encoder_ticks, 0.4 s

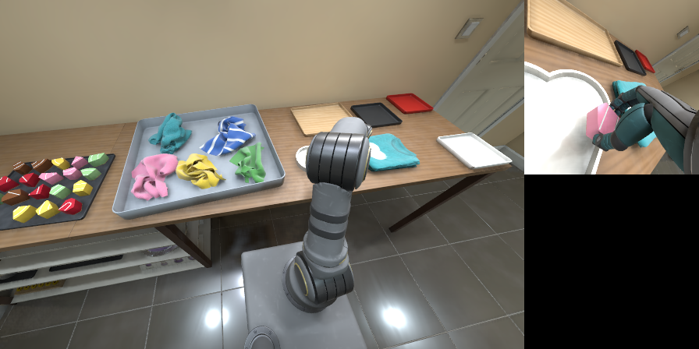R joints -6 23 -47 105 17 22 5, 464 -289 67, 1 0 -100, 64 -77 1, 40, tips 13 12 104, 18 65 106, 3 64 105. Torso joints 480. Base. Head -10 52. Camera 14 145 596, 61 -11 -79, -17 -98 0
1977,2312,1517,3246,2236,2301,2099,40,13,12,104,18,65,106,3,64,105,480,0,0,2048,1934,2639

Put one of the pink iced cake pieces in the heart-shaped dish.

1997,2334,1548,3269,2258,2255,2092,25,13,18,104,18,61,105,3,62,105,480,0,0,2048,1933,2638
